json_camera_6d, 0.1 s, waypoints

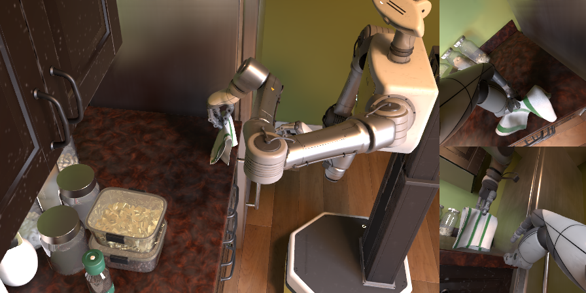R 200 -26 1688, -89 19 41, -32 -91 -27, 15, tips 15 29 134, 16 73 136, 7 47 80, -11 43 71. L 6 -85 1596, 7 73 68, 99 5 -16, 0, tips 17 -42 134, 26 -53 135, 7 -54 136, -11 -51 132. Camera 2099, 1 -73 -69
{"right": {"position": [0.200, -0.026, 1.688], "rotation": [-0.318, 0.375, -0.871, -0.320, -0.907, -0.273], "gripper": 0.015, "thumb": [0.015, 0.029, 0.134], "index": [0.016, 0.073, 0.136], "middle": [0.007, 0.047, 0.080], "ring": [-0.011, 0.043, 0.071]}, "left": {"position": [0.006, -0.085, 1.596], "rotation": [0.149, -0.678, 0.720, 0.986, 0.050, -0.158], "gripper": 0.000, "thumb": [0.017, -0.042, 0.134], "index": [0.026, -0.053, 0.135], "middle": [0.007, -0.054, 0.136], "ring": [-0.011, -0.051, 0.132]}}

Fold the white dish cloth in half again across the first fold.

{"right": {"position": [0.200, -0.026, 1.688], "rotation": [-0.311, 0.376, -0.873, -0.323, -0.906, -0.275], "gripper": 0.015, "thumb": [0.015, 0.029, 0.134], "index": [0.016, 0.073, 0.136], "middle": [0.007, 0.047, 0.079], "ring": [-0.011, 0.043, 0.071]}, "left": {"position": [0.044, -0.076, 1.597], "rotation": [0.150, -0.680, 0.717, 0.987, 0.058, -0.152], "gripper": 0.000, "thumb": [0.023, -0.085, 0.109], "index": [0.017, -0.027, 0.121], "middle": [0.005, -0.038, 0.127], "ring": [-0.011, -0.052, 0.131]}}
